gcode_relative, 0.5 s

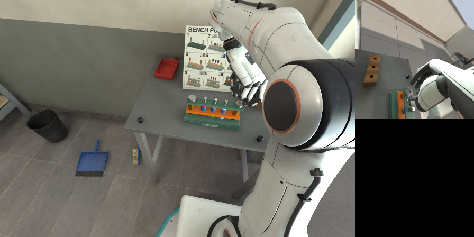R 516 18 157, 0 0 -100, -58 -82 0, 33, tips 22 39 177, 33 94 178, 9 94 178, -14 57 94, -30 56 85. Base. Camera 16 171 597, 62 12 -78, 19 -98 0

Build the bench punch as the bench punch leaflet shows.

G91 G1 X-0.5 Y0.3 Z0.1 A-0.1 B-0.2 C44.7 S33.4
